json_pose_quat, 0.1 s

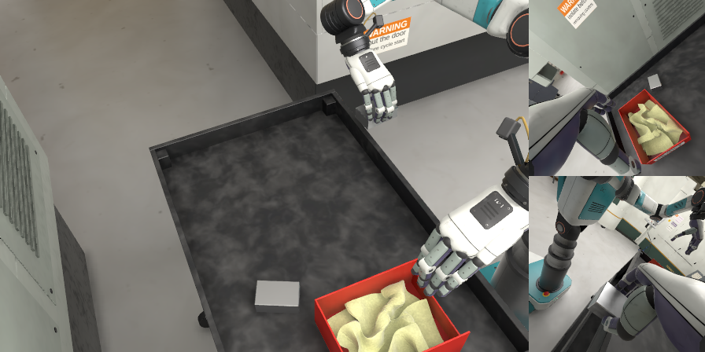R 352 -295 942, -5 10 -99, -11 99 11, 44, tips 15 18 122, 21 77 123, 4 77 123, -12 77 119, -28 73 107. L 511 164 1082, 0 0 -100, -100 0 0, 93, tips 15 10 122, 21 -103 119, 4 -105 123, -13 -106 119, -28 -102 98. Camera 853 438 1698, -19 -64 -74, -93 36 -8
{"right": {"position": [0.352, -0.295, 0.942], "rotation": [0.021, 0.057, -0.997, -0.051], "gripper": 0.044, "thumb": [0.015, 0.018, 0.122], "index": [0.021, 0.077, 0.123], "middle": [0.004, 0.077, 0.123], "ring": [-0.012, 0.077, 0.119], "little": [-0.028, 0.073, 0.107]}, "left": {"position": [0.511, 0.164, 1.082], "rotation": [0.001, 0.707, -0.707, -0.001], "gripper": 0.093, "thumb": [0.015, 0.010, 0.122], "index": [0.021, -0.103, 0.119], "middle": [0.004, -0.105, 0.123], "ring": [-0.013, -0.106, 0.119], "little": [-0.028, -0.102, 0.098]}}

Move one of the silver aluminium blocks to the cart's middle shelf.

{"right": {"position": [0.314, -0.298, 0.911], "rotation": [0.025, 0.061, -0.997, -0.043], "gripper": 0.030, "thumb": [0.016, 0.056, 0.107], "index": [0.020, 0.055, 0.119], "middle": [0.004, 0.062, 0.119], "ring": [-0.013, 0.073, 0.118]}, "left": {"position": [0.511, 0.165, 1.082], "rotation": [0.000, 0.707, -0.707, 0.000]}}
